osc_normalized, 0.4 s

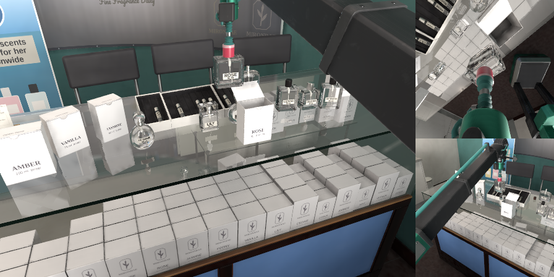R 671 691 1179, 0 0 -100, 24 -97 0, 0. Camera 42 431 1325, 77 40 -50, 44 -90 -4

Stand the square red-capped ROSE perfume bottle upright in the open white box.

[0.260, -0.289, -0.056, 0.003, 0.003, 0.104, 1.00]
